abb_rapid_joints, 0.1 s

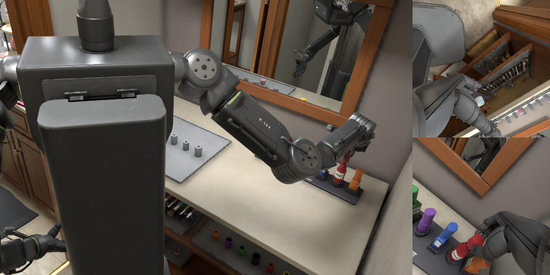R joints -42 39 72 73 60 -53 -12, 119 -774 965, 6 -5 -100, 59 -80 8, 16, tips 13 23 104, 21 53 105, 4 50 105, -9 36 47, -19 35 42. L joints -54 7 2 97 107 -50 55, 145 114 815, 64 -73 22, -5 25 97, 81, tips 13 10 103, 18 -89 104, 3 -90 105, -11 -90 102, -24 -88 86. Torso joints 848. Base. Camera -620 -2 1621, 78 -28 -56, -28 -96 8
T_ROB_R: MoveAbsJ [-41.6,38.8,71.6,73.3,59.9,-52.7,-11.6], vmax, fine, tool0;
T_ROB_R: g_MoveTo 16.1;
T_ROB_R: Set_thumb [13.1,22.7,104.1];
T_ROB_R: Set_index [20.9,52.7,105.2];
T_ROB_R: Set_middle [4.4,50.2,104.6];
T_ROB_R: Set_ring [-8.9,35.9,47.0];
T_ROB_R: Set_little [-18.5,35.4,42.4];
T_ROB_L: MoveAbsJ [-53.8,7.1,2.2,96.5,106.7,-49.5,55.2], vmax, fine, tool0;
T_ROB_L: g_MoveTo 80.6;
T_ROB_L: Set_thumb [12.7,10.3,103.3];
T_ROB_L: Set_index [17.7,-89.0,104.3];
T_ROB_L: Set_middle [3.3,-89.5,105.3];
T_ROB_L: Set_ring [-10.5,-90.1,102.1];
T_ROB_L: Set_little [-23.6,-87.9,85.7];
Set_torso [847.8];
Set_base [0.0,0.0,0.0];

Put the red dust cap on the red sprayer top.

T_ROB_R: MoveAbsJ [-41.4,38.9,71.5,72.9,60.0,-52.5,-11.9], vmax, fine, tool0;
T_ROB_R: g_MoveTo 1.1;
T_ROB_R: Set_thumb [16.1,41.9,98.0];
T_ROB_R: Set_index [18.0,38.6,100.1];
T_ROB_R: Set_middle [4.7,42.8,100.9];
T_ROB_R: Set_ring [-9.1,36.1,47.0];
T_ROB_R: Set_little [-18.1,34.9,42.7];
